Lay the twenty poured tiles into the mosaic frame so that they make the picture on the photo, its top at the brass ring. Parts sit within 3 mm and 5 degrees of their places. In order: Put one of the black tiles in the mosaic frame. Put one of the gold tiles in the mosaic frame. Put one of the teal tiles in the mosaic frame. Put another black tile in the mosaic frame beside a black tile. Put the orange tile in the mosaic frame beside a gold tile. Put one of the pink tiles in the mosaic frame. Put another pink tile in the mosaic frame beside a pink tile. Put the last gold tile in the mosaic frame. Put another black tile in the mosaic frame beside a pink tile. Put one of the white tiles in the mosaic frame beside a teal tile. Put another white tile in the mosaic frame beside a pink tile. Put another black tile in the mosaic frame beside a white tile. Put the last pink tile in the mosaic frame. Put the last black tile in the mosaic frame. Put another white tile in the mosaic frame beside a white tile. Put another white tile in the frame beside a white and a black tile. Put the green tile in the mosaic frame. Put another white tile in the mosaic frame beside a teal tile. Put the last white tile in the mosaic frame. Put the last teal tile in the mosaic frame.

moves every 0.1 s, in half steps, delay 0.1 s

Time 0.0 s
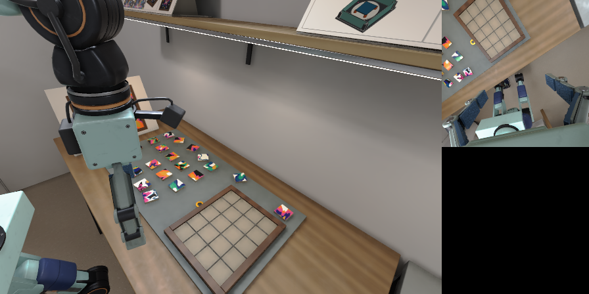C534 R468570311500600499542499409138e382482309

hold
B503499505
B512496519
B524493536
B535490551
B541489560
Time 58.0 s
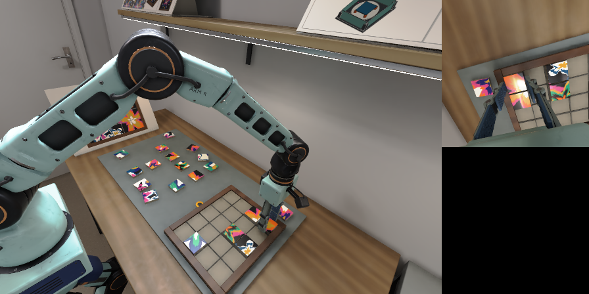C534 R548636356500600500428500430054e476518339

R500500500
hold
R500500500
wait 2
R500492500
R500482502
R508474506
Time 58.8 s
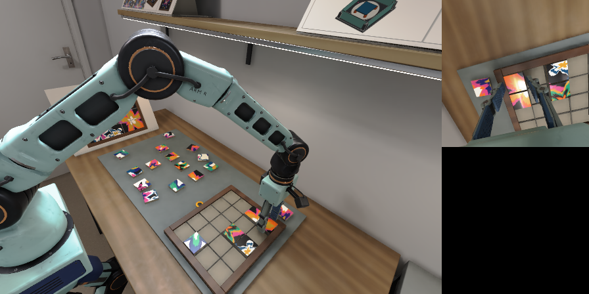C534 R548636356500600500428500430058e475518339

R518474514500502502500
R541482533499506502500
R560494551498508500500
R566508557500508500500
R560514549502506500500
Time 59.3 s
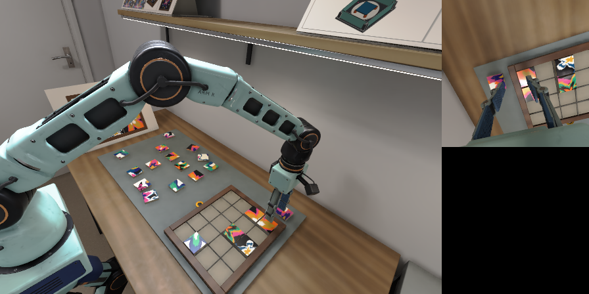C534 R556630363500600499426499433058e479525342

R541518533502504500500
R520518515
R508512506
R504506501
R502502500500502498500
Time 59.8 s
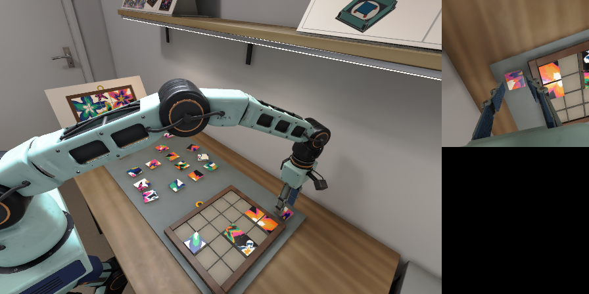C534 R565634370499600500423499436058e485540347

hold
hold
hold
hold
R500512500
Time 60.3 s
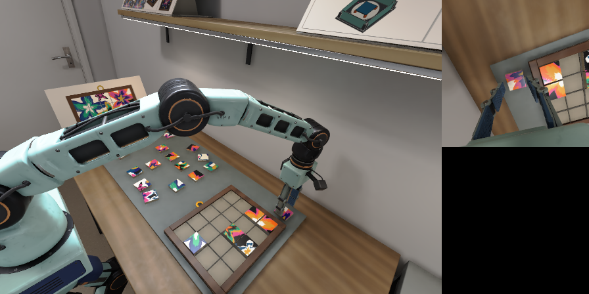C534 R566635370500600500423500437058e485539347

R498522499
R498522499
R500514500
hold
R502502500
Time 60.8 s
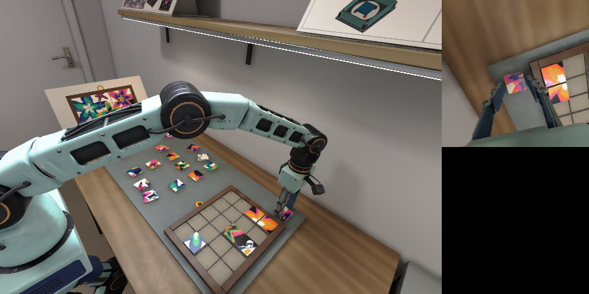C534 R565639370500600499423499437058e486541347

R500500500500500500482
R500500500
hold
hold
hold
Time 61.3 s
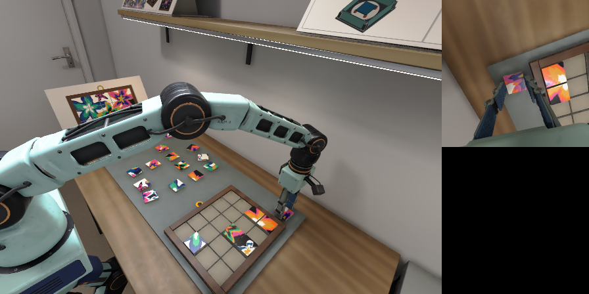C534 R566639370500600499423499437048e486541347

hold
R500500500500500500491
hold
hold
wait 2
R500486500
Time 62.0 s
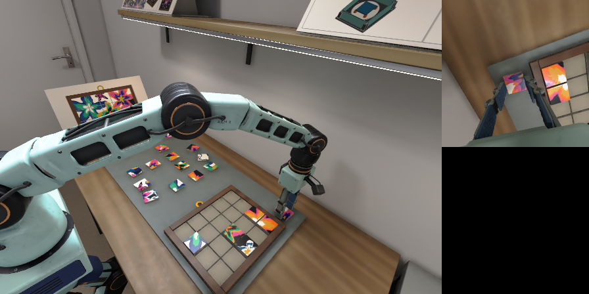C534 R566639370500600499423499437048e486541347

R498472500
R490462502
R479464505
R453468516500498500500
R422474526500496500500
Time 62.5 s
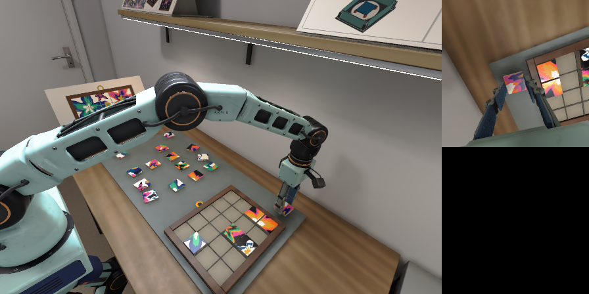C534 R564633370500600500423500437048e483535347

R401484532500494500500
R393494532499494502500
R391502534499494502500
R395506533499494502500
R406508528500496502500
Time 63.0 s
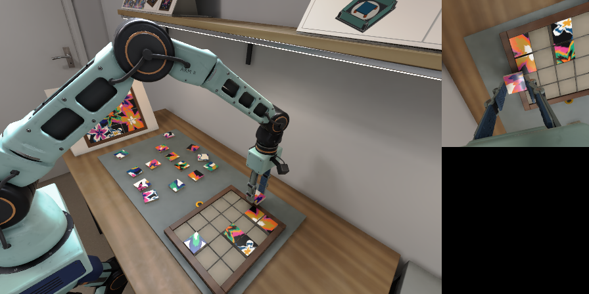C534 R541629378501600500426500433048e467514350

R425510523500496502500e469472502
R455512516
R479512507
R490510502
hold
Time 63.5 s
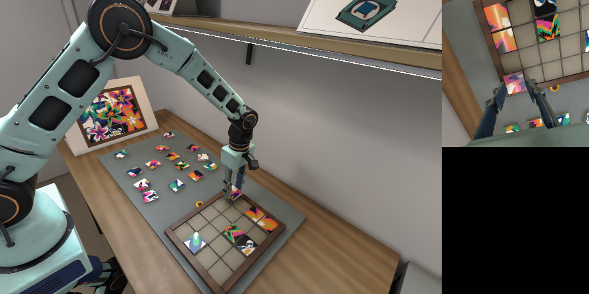C534 R521632384500600499428500431048e460507352

R500502500
hold
hold
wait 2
R502506500
R502512500
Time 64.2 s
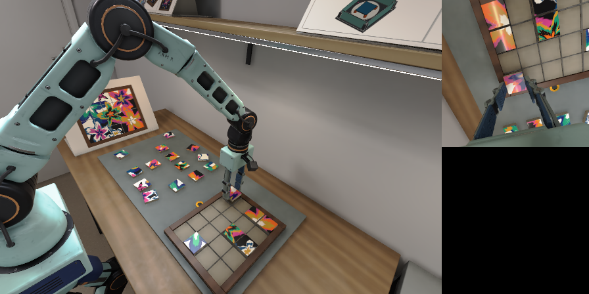C534 R520633385500600500428500430048e460508352

R500516500
R500514500
R500510500
R500506500
hold
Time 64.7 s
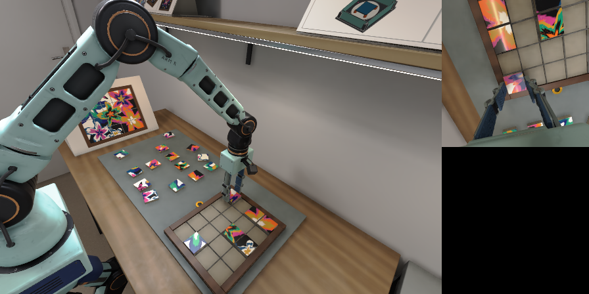C534 R521636385500600500428500430048e462509353

hold
hold
R500502500500500500515
R500502500500500500510
hold
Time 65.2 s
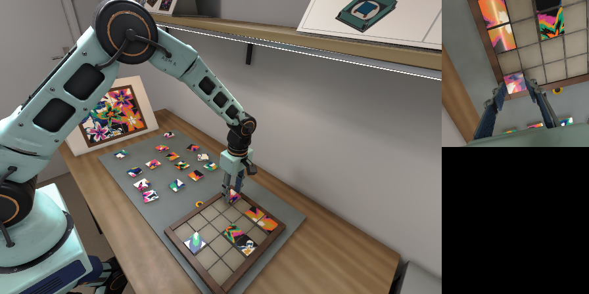C534 R521636384500600500428500430055e462509353

R500500500
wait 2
R500492500
R498482500
R491474504
R478472512
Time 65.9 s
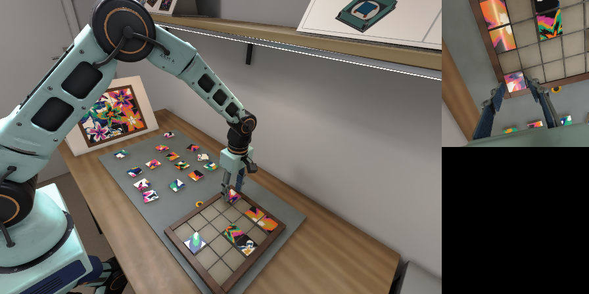C534 R520634385500600500428500430058e461508352

R451476527500498500500
R422482543
R400488554500496500500
R391496559
R391500559
